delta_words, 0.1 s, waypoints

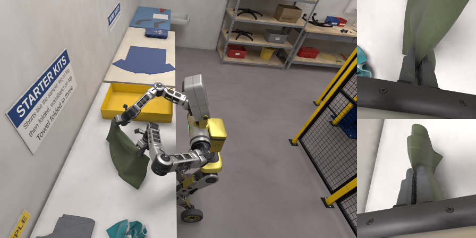R -335 1035 988, -61 78 14, 70 44 56, 4. L -132 1034 742, -34 90 -28, 57 43 70, 6. Base. Camera 2010, 7 68 73, 99 -11 0

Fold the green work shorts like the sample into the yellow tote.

R right 9 down 8 away 2 tipaway 1 close 2 L right 9 down 7 away 13 tipaway 0 close 1 B500500500
